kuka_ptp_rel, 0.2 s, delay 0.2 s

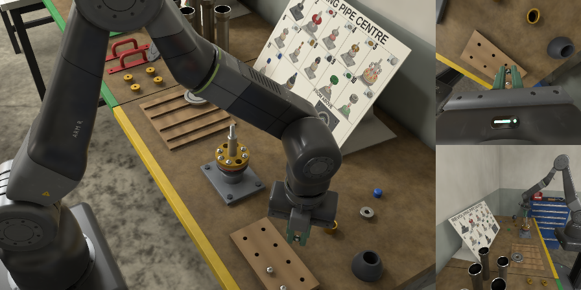R joints 20 37 93 0 50 -66, 476 -219 83, 0 0 -100, 71 -70 0, 12. Torso joints 480. Base. Camera 114 -599 809, 34 64 -69, 87 -48 -2

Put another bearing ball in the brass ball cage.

PTP_REL {A1 -2.77, A2 -1.02, A3 0.32, A4 0.00, A5 0.68, A6 2.77}
GRIP(7.8)
